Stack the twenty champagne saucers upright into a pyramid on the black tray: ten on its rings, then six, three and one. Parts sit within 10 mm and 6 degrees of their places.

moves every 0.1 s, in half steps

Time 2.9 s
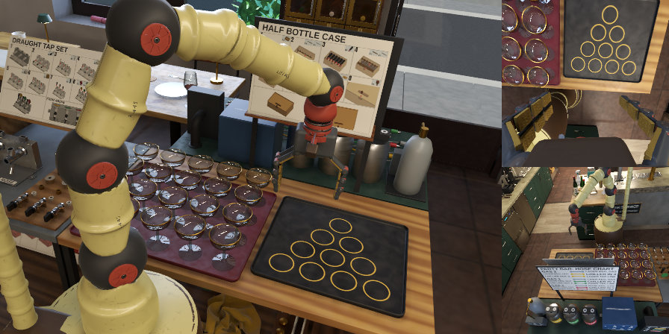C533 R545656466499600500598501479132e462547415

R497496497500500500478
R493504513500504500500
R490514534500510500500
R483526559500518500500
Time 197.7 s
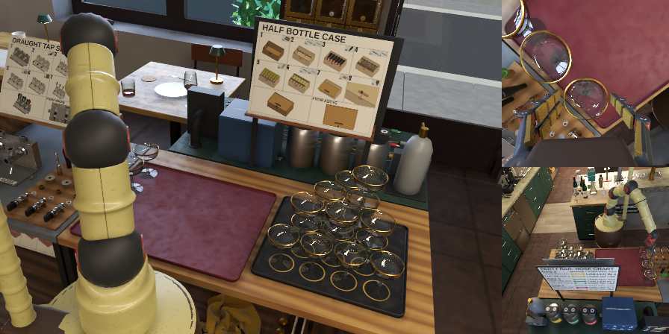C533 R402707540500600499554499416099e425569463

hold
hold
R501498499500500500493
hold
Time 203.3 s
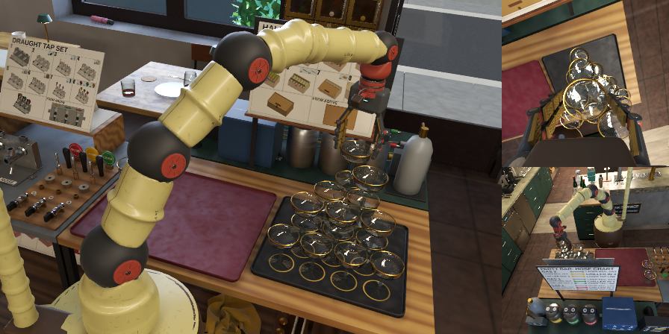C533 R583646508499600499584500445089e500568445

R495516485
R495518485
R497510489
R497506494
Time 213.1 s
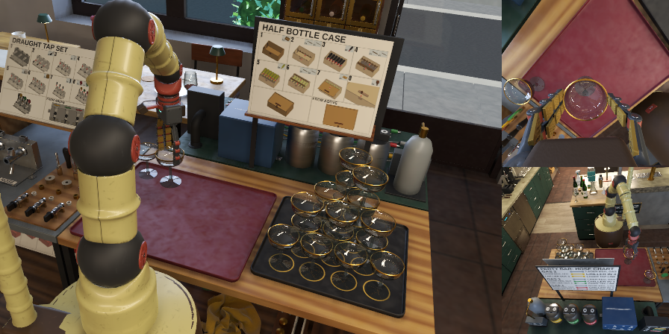C533 R449681544499600500550500413089e446558451

R596450453
R596450453499502499500
R599450453499502499500
R599450453
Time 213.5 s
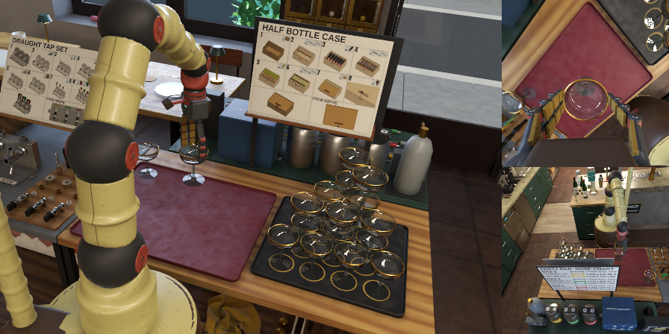C533 R471670534499600500548501412089e452554441

R597450452499502499500
R597450452
R599450450499502499500
R599450453499504499500
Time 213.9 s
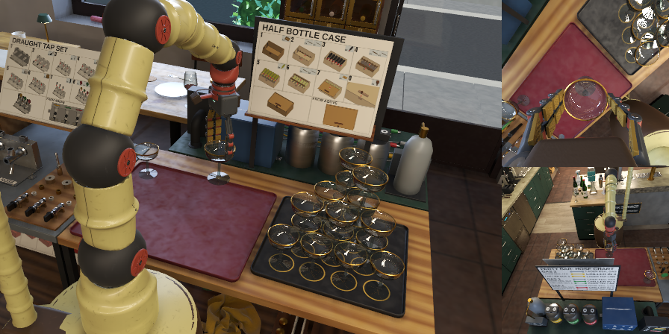C533 R492661524498600500547501412089e456551434

R599450453
R599452450
R599454450498502496500
R599456450
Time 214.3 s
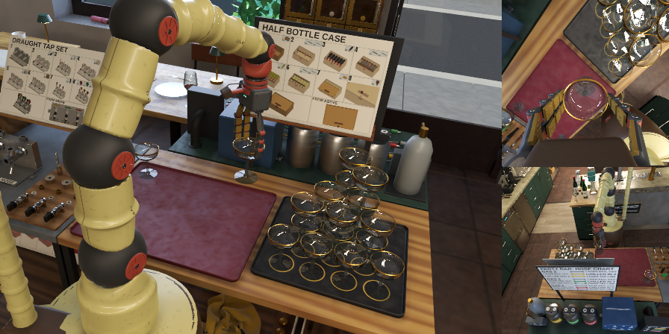C533 R512651514499600500545501411089e460550429

R599460450499502499500
R599466450
R599472450499504499500
R597478449
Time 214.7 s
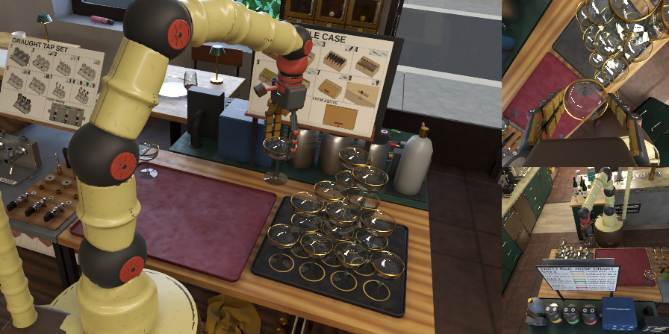C533 R533645504498600500544501410089e466550428

R595486449
R592494452500502497500
R583502455
R574506459499502499500
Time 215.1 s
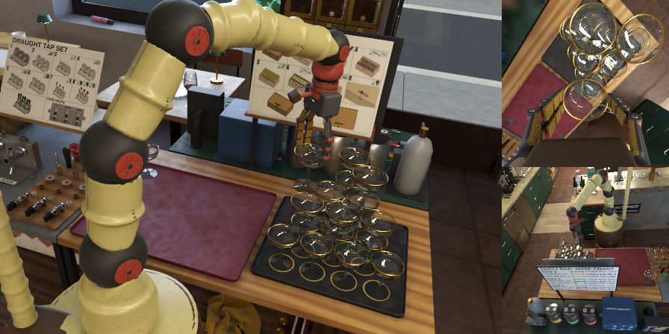C533 R553644495498600500542501409089e475552429

R560508468
R545506476
R522502485
R504498493500500497500
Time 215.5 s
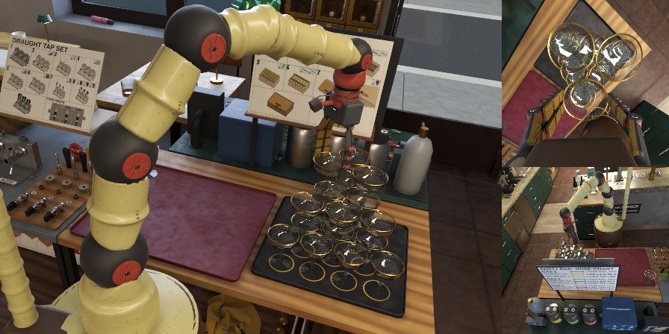C533 R563646490498600500542500409089e480554430

hold
hold
R499496499
hold
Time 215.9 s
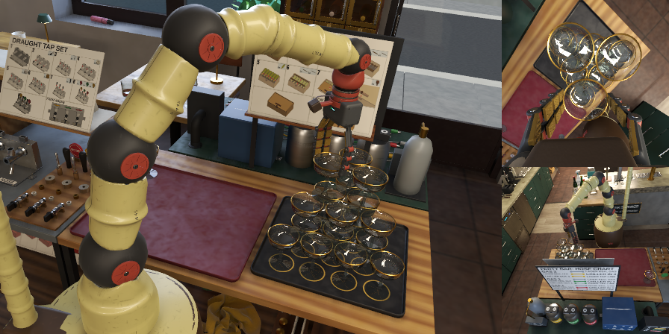C533 R563646490499600499542500409089e480554429

R501500499
R507510501
R509516503
R507516501
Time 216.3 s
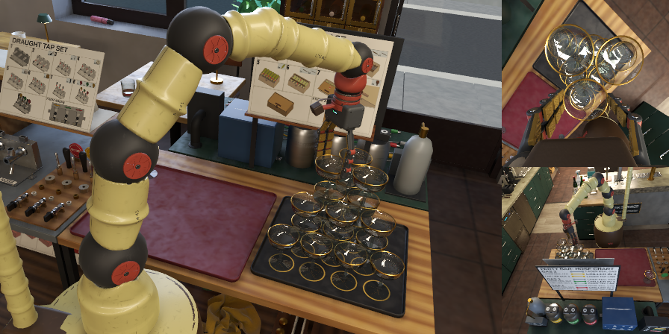C533 R565649490499600499542500409089e482555431

R503508500
R499504499
R497500497
hold
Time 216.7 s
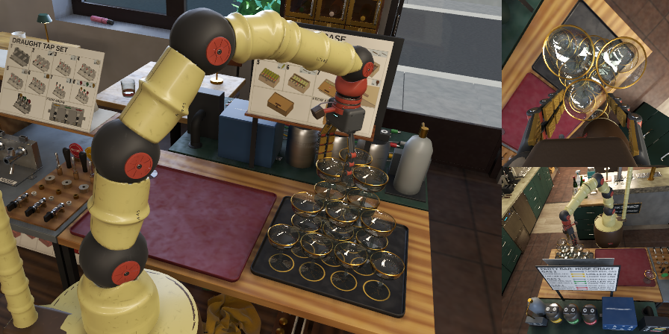C533 R565651490499600500542500409089e483556431

hold
R499496499
hold
hold
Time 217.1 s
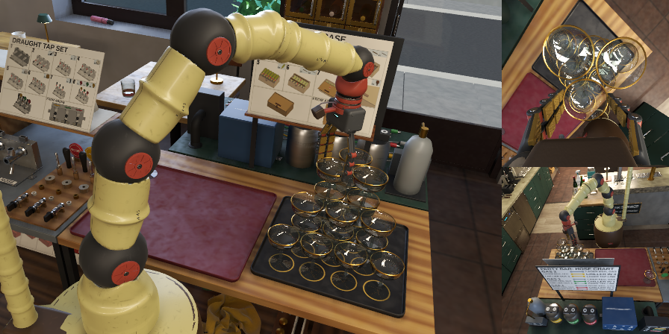C533 R566651490499600499542500409089e483556431

R497496497501500499500
R497496497500500500500
hold
hold
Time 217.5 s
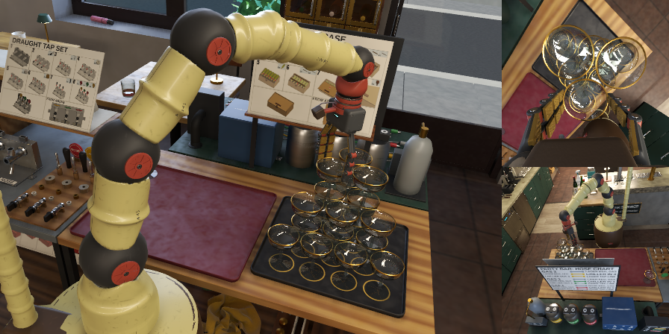C533 R566651490499600499542500409089e483556431

hold
R496496499501500499514
R496496499500500500511
R497496497500500500500
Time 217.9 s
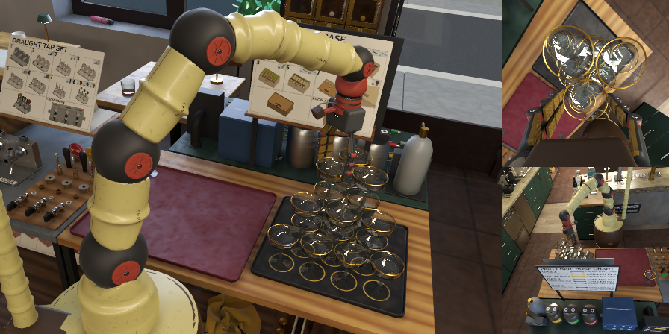C533 R565651490499600499542500409090e483556431

R499496499
hold
hold
hold
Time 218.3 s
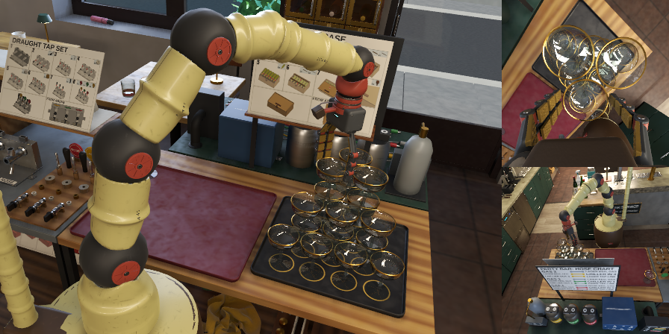C533 R566651490499600499542500409100e483556431

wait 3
R494496497
hold
hold
R496496499
hold
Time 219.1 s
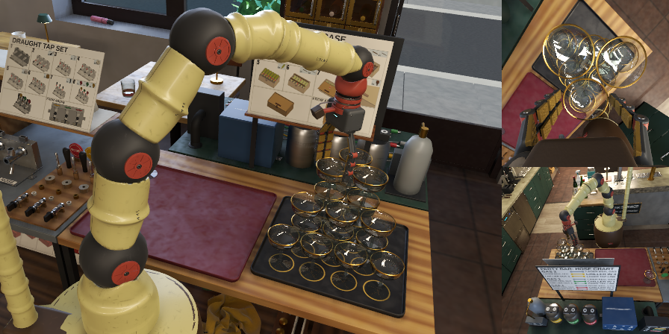C533 R565651490499600499542500409100e483556431

hold
R490486496
R480468492500502500510
R462456500
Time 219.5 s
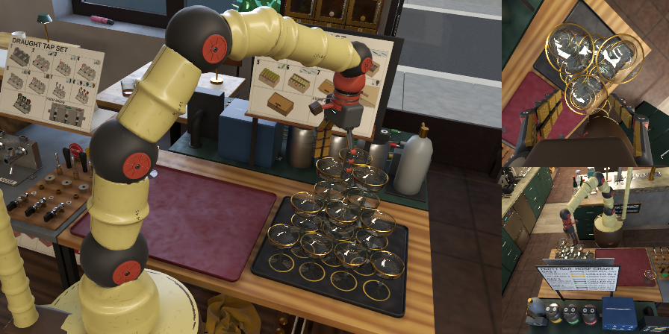C533 R564648490499600499541500409100e481554430

R444456513
R430466531
R422474542
R417488551
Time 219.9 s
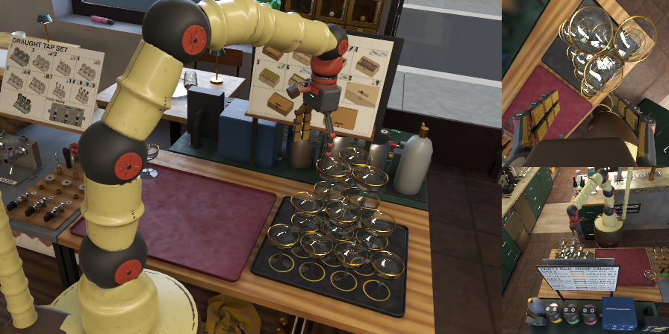C533 R548641497500600499541499409110e472551428

R413498555
R410508558
R407518558
R407526561
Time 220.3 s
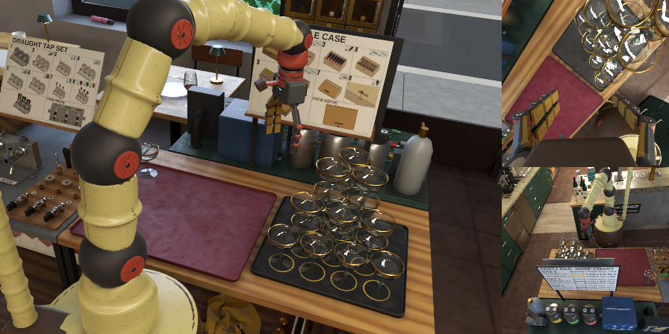C533 R529644510500600499541499409110e466550430

R409530562
R411534562
R413538564
R414540562
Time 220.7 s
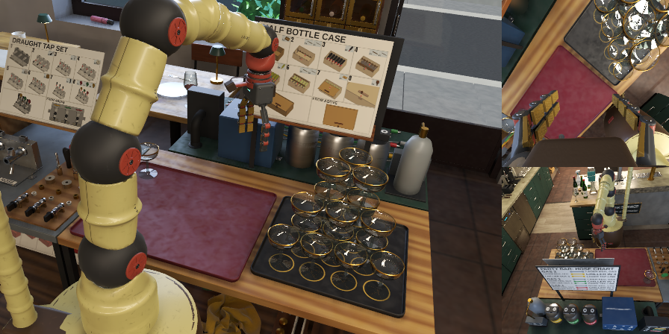C533 R510652523500600498541499409110e462551435

R414540562
R414542562
R414544562
R416542561
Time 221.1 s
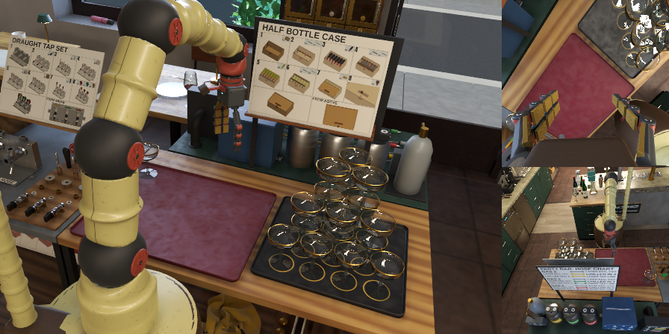C533 R494660535500600498541498409110e459554443

R417542562
R417542562
R417544562
R417542562
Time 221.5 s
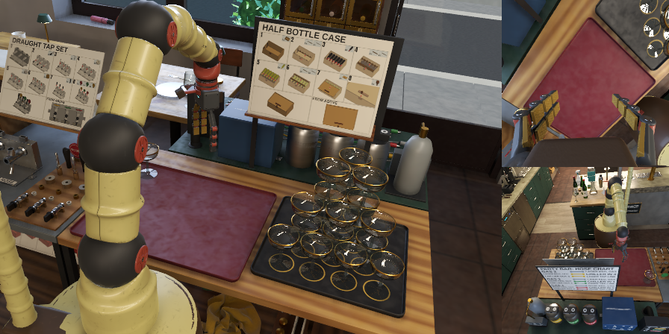C533 R474671550500600498541498409110e455559454

R417542562
R419542563
R419544563
R417544562
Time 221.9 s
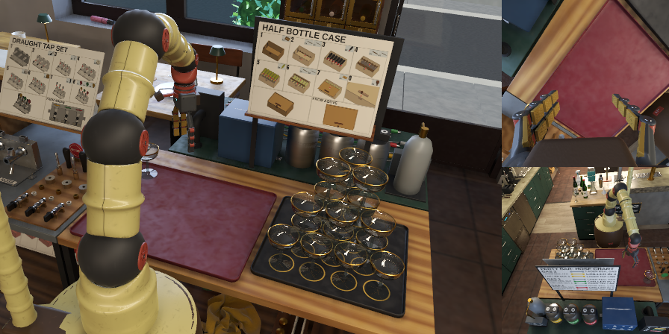C533 R456681563500600498541498409110e449566467

R418542561
R420540562
R421540561
R423540559
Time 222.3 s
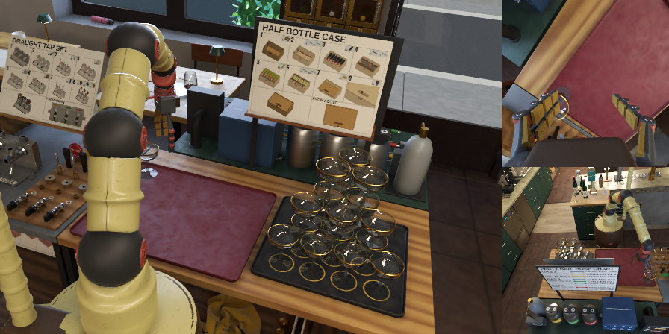C533 R440689575500600498541498409110e442576479

R425538556
R431536553
R438532549
R448526541
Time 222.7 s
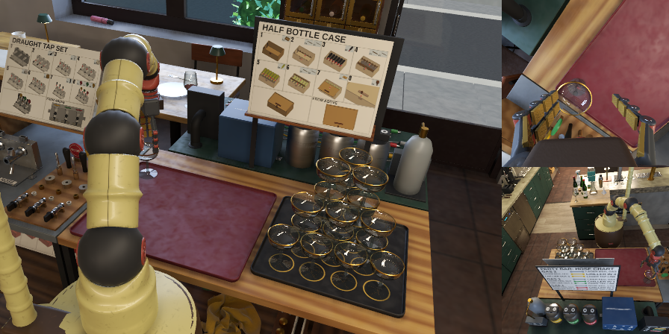C533 R423698587500600498541498409110e435588490

R459520532
R475512518
R492504506
hold
